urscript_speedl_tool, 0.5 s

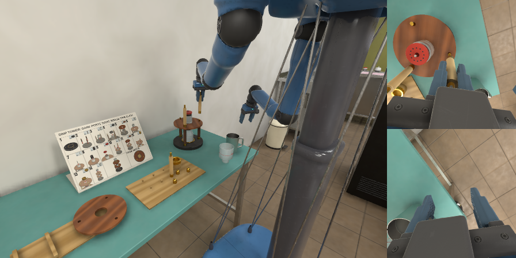R 363 496 1259, -9 97 24, 93 0 36, 65. L 45 351 1260, -5 98 18, 96 0 27, 19. Base. Camera 662, 0 41 91, 100 -1 0

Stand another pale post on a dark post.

speedl(in_tool([0.000, 0.000, 0.000, 0.00, 0.00, 0.00]), a=5) # right
rq_move(79) # right
speedl(in_tool([-0.003, -0.002, 0.029, 0.00, 0.00, 0.00]), a=5) # left
rq_move(255) # left
set_base([0.000, 0.000, 0.000])
